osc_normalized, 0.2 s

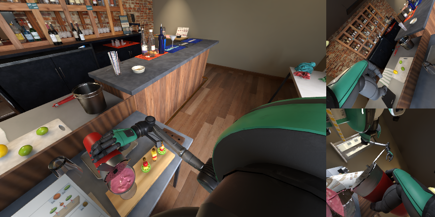R 373 -4 233, 1 89 -46, -30 44 85, 74, tips 17 4 124, 20 94 125, 4 92 125, -12 91 122, -28 89 109. L 321 421 580, 35 11 -93, -91 28 -31, 14, tips 15 -26 124, 15 -67 125, 7 -43 74, -10 -40 66, -22 -39 60. Base. Head -36 39. Camera 70 -50 648, 63 -45 -64, -59 -81 0

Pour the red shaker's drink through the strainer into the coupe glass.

[-0.022, -0.005, 0.017, 0.023, -0.089, -0.002, -0.23, 0.000, 0.000, 0.000, 0.000, 0.000, 0.000, 0.000, 0.000, 0.000, 0.000, 0.000, 0.000, 0.000, 0.000, 0.000, 0.000, 0.000, 0.000, 0.000, 0.000, 0.000, 0.72, 0.000, 0.000, 0.000, 0.000, 0.000, 0.000, 0.000, 0.000, 0.000, 0.000, 0.000, 0.000, 0.000, 0.000, 0.000, 0.000, 0.000, 0.000, 0.000, 0.000]
